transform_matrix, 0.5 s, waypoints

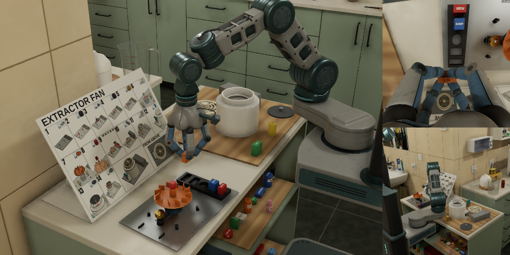R 444 292 85, -1 -1 -100, 77 63 -1, 18, tips 0 -19 156, 17 0 155, 0 18 155, -21 0 156. Base. Camera -175 1287 797, 46 -75 -47, -86 -51 -1
matrix: -0.635 0.773 -0.006 0.444 0.773 0.635 -0.007 0.292 -0.002 -0.010 -1.000 0.085; gripper: 0.018; thumb: 0.000 -0.019 0.156; index: 0.017 0.000 0.155; middle: 0.000 0.018 0.155; ring: -0.021 0.000 0.156
base: 0.000 0.000 0.000

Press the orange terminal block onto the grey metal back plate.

matrix: -0.646 0.763 0.003 0.450 0.763 0.646 -0.002 0.320 -0.003 0.001 -1.000 0.071; gripper: 0.003; thumb: -0.001 -0.005 0.149; index: 0.004 -0.003 0.149; middle: -0.004 0.001 0.147; ring: 0.002 -0.003 0.143
